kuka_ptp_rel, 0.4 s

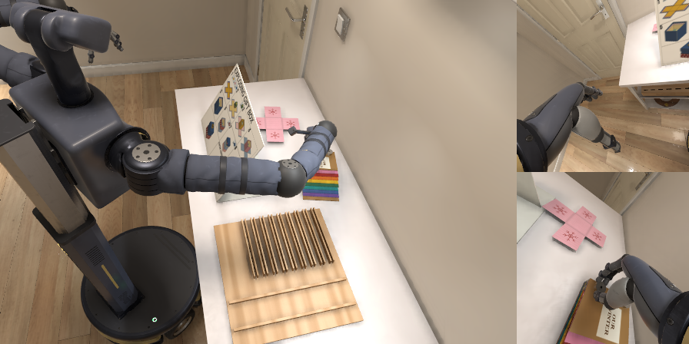R joints 85 51 -103 67 114 -41 -34, 655 -329 59, 0 0 -100, 78 62 0, 17, tips 16 30 125, 24 61 126, 6 63 125, -10 43 56, -22 42 50. L joints 60 124 -41 142 100 -58 30, 318 374 282, 0 0 -100, -100 0 0, 96, tips 15 12 123, 21 -106 124, 4 -106 125, -13 -107 122, -28 -104 102. Torso joints 664. Base. Camera -168 -729 1002, 50 38 -78, 66 -75 6

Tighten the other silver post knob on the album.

R: PTP_REL {A1 -0.84, A2 -1.67, A3 2.49, A4 -5.08, A5 7.86, A6 -7.81, A7 -17.10}
R: GRIP(2.0)
L: PTP_REL {A1 0.03, A2 -0.22, A3 1.53, A4 -0.68, A5 1.33, A6 -1.18, A7 -0.39}
SET_torso({t1 -6.9})
